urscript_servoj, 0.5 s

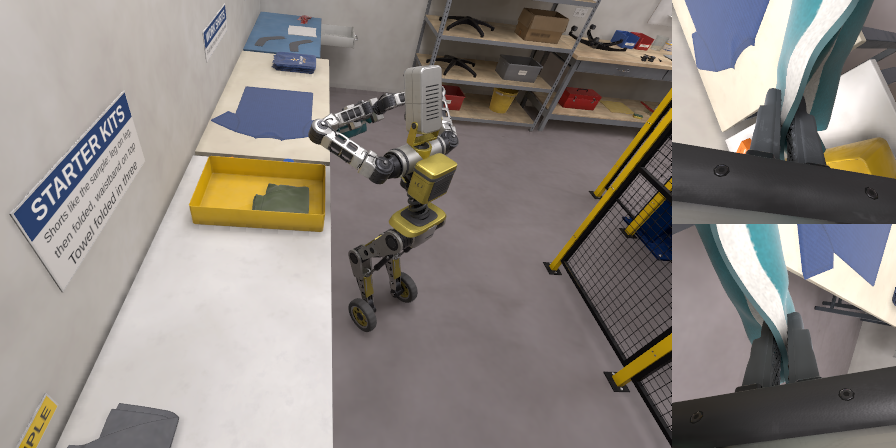R joints 117 33 -96 118 68 -84 -3, 484 -85 1092, 71 0 -70, 70 0 71, 8. L joints 110 31 -89 117 65 -90 -3, 484 71 1092, 72 0 -70, -70 -1 -72, 7. Torso joints 376. Base. Camera -768 1243 2010, 52 -51 -68, -63 -77 11
servoj([2.0342, 0.5765, -1.6754, 2.0611, 1.1888, -1.4610, -0.0500]) # right
rq_move(237) # right
servoj([1.9176, 0.5333, -1.5498, 2.0431, 1.1281, -1.5643, -0.0496]) # left
rq_move(238) # left
set_torso([0.376])
set_base([0.000, 0.000, 0.0000])

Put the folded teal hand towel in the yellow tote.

servoj([2.0348, 0.5750, -1.6758, 2.0607, 1.1887, -1.4609, -0.0529]) # right
rq_move(244) # right
servoj([1.9178, 0.5349, -1.5500, 2.0430, 1.1281, -1.5663, -0.0461]) # left
rq_move(245) # left
set_base([0.025, 0.003, 0.3196])
